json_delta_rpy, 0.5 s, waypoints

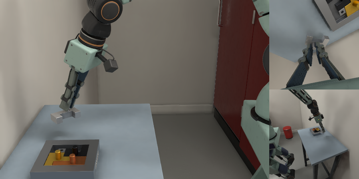R 572 -40 110, 41 -11 -91, 25 97 0, 12. Camera 314 691 408, 10 -94 -33, -99 -11 0

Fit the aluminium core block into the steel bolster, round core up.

{"arm": {"position": {"x": -30.2, "y": 91.0, "z": -1.4}, "rotation": {"roll": -0.2, "pitch": -0.1, "yaw": -35.0}, "grip": 0.00}}
